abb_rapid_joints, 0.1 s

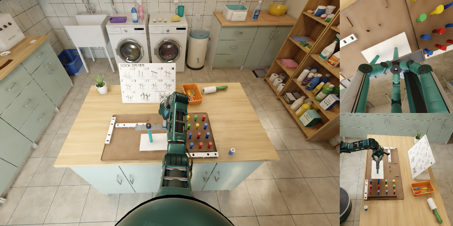R joints -1 36 75 26 -81 141, 617 54 1057, -1 0 -100, -73 -68 1, 22, tips 0 -20 152, 15 9 152, -17 10 152. Torso joints 843. Base. Head 5 49. Camera 108 6 1735, 66 5 -75, 8 -100 0
MoveAbsJ [-0.7,36.5,75.3,25.9,-81.2,140.8], vmax, fine, tool0;
g_MoveTo 21.6;
Set_thumb [0.0,-19.6,151.8];
Set_index [15.4,8.9,151.7];
Set_middle [-17.4,10.0,152.2];
Set_torso [843.1];
Set_base [0.0,0.0,0.0];
Set_head [4.6,48.9];

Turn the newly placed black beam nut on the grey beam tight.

MoveAbsJ [-4.1,33.5,80.7,9.2,-75.1,166.8], vmax, fine, tool0;
g_MoveTo 7.1;
Set_thumb [0.0,-12.6,148.8];
Set_index [7.4,3.9,147.7];
Set_middle [-8.3,5.0,148.2];
